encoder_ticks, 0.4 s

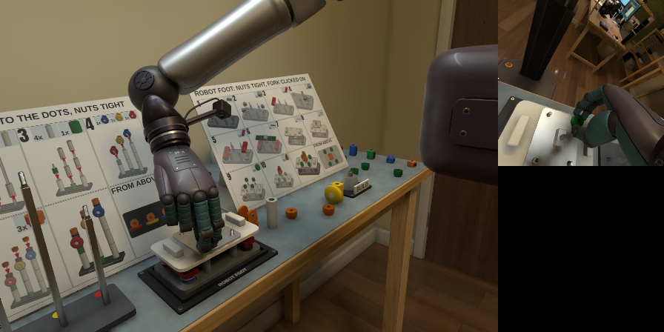R joints 19 86 60 83 -45 76 -120, 431 161 77, 0 0 -100, -97 24 0, 14, tips 15 33 124, 24 62 125, 6 61 125, -10 43 56, -22 42 51. Torso joints 865. Base. Camera 52 398 329, 71 -63 -31, -68 -73 -6
2270,3026,2729,2988,1540,2914,678,14,15,33,124,24,62,125,6,61,125,-10,43,56,-22,42,51,865,0,0,2048

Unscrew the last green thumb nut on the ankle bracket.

2277,3024,2731,2993,1547,2901,692,12,15,31,124,24,63,125,6,62,125,-10,43,56,-22,42,51,865,0,0,2048
